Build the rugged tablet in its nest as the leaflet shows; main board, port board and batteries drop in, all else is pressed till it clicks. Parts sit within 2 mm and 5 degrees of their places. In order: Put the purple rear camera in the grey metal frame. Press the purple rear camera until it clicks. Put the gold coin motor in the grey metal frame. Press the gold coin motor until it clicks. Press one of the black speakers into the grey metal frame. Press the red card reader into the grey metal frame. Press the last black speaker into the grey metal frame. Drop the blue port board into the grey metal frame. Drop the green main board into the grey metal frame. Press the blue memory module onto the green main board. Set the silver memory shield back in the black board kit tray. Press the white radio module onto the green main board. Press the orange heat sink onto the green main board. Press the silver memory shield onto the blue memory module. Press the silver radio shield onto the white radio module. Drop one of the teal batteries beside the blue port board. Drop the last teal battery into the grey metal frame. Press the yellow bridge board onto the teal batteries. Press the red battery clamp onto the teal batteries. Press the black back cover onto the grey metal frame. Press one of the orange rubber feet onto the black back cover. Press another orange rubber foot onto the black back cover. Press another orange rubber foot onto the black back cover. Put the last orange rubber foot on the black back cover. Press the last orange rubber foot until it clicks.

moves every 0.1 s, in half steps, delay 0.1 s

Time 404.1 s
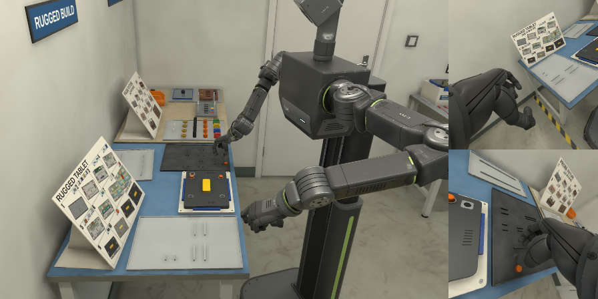C527 R505699630492600499424495565026t512520604i520559606m506559606r492534555l482533550e562611665 L527641428504595531599500488026t513487590i513434592m506464562r492466555l482468550e619583420

R548518548502550499500e543520490
R535524536503538500500e531522490
R522524523e519522489
R512520514
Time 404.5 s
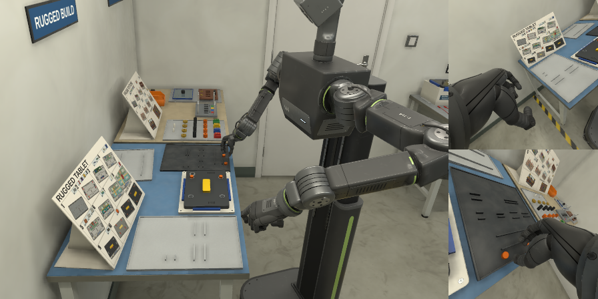C527 R512702638492600501443494582026t512520604i520559606m506559606r492534555l482533550e568614663 L527641428504595531599500488026t513487590i513434592m506464562r492466555l482468550e619583420

hold
R503506503500502500500
R503502500
hold
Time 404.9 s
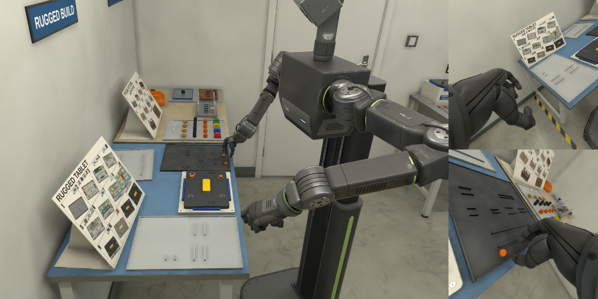C527 R512704639492600502446494584026t512520604i520559606m506559606r492534555l482533550e569615663 L527641428504595531599500488026t513487590i513434592m506464562r492466555l482468550e619583420

hold
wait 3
R498506494
R493514488
R488524479
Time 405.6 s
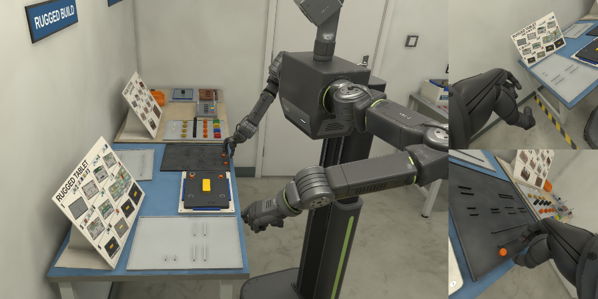C527 R512704638492600502446494584026t512520604i520559606m506559606r492534555l482533550e569617662 L527641428504595531599500488026t513487590i513434592m506464562r492466555l482468550e619583420

R487532475
R489534478
R493532485
R495526494
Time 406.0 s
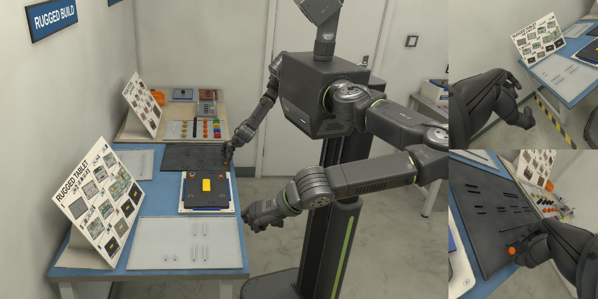C527 R511709635492600502446494584026t512520604i520559606m506559606r492534555l482533550e569623658 L527641428504595531599500488026t513487590i513434592m506464562r492466555l482468550e619583420

R497518497
hold
R500506500
hold
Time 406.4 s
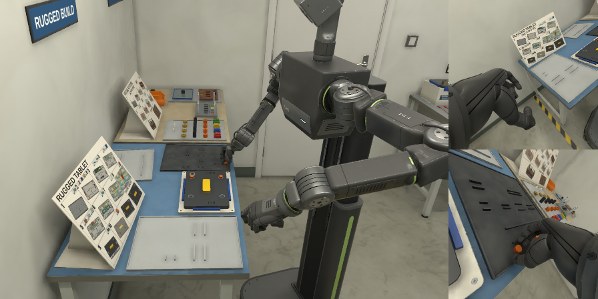C527 R510711634492600502446494584026t512520604i520559606m506559606r492534555l482533550e569625657 L527641428504595531599500488026t513487590i513434592m506464562r492466555l482468550e619583420

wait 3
R501504502
R503508503t500502500i500496499m500496499
Rt500505500i500494499m500494499
Ri500495500
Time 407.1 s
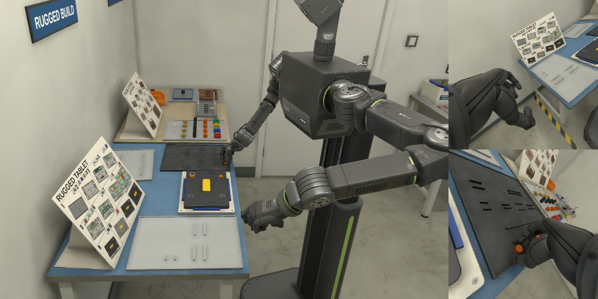C527 R510712634492600502446494584024t513521604i520558605m506557605r492534555l482533550e569626657 L527641428504595531599500488026t513487590i513434592m506464562r492466555l482468550e619583420

Rt500504500m500495500
Rt500504500i500495500m500496500
Ri500493499m500496500
Rt500504500m500495500
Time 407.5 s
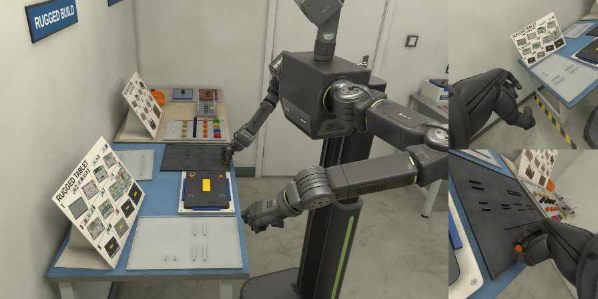C527 R510712634492600503446493584015t513526604i520557606m506551605r492534555l482533550e569626657 L527641428504595531599500488026t513487590i513434592m506464562r492466555l482468550e619583420

Rt500504500i499492499m500495500
Rt500501500m500495500
Rt500499500i499492499m499500500
Ri499491499
hold
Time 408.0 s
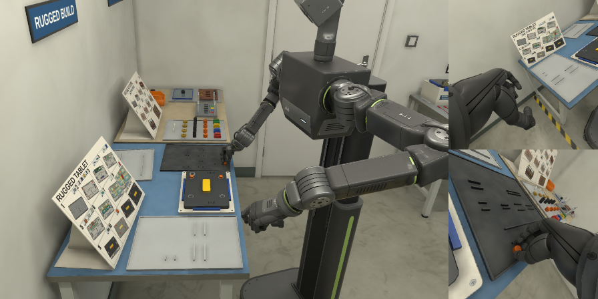C527 R510711635491600503446493584013t513526605i521555607m505548606r492534555l482533550e569625657 L527641428504595531599500488026t513487590i513434592m506464562r492466555l482468550e619583420

Ri499490499
Ri499488499
Ri499487498
Rt500505499i498490497m500497499
R500508497t501510498i498488496m500495498r500500498l500501499
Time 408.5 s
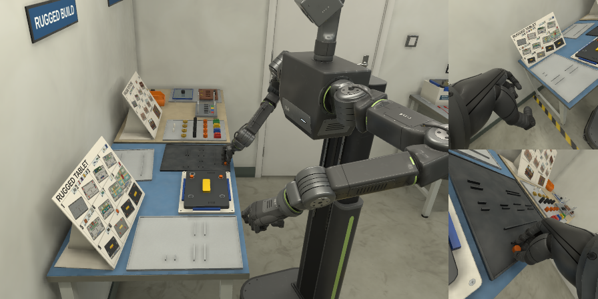C527 R510711635491600503447493584012t513526605i522553608m505548606r492534555l482533550e570625657 L527641428504595531599500488026t513487590i513434592m506464562r492466555l482468550e619583420

Rt501513496i497487495m500494497l501500498
R502502496r500500497
R502496496t500503499i498490497m500498500l501500498
R502484496r500500498l500500498
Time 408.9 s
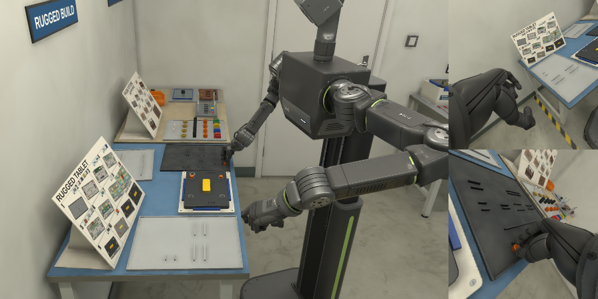C527 R510711634492600503446493584000t513535602i521550607m505543603r492534553l483533548e569625657 L527641428504595531599500488026t513487590i513434592m506464562r492466555l482468550e619583420

R502468496499498498500r500500498e490474516
R501454486499490498500r500500498
R500446472500480500500t501504499i499497499m500499499r500501498l500501499
R497450447500468500500t501505499i499497499m500498499r500501498l500501498
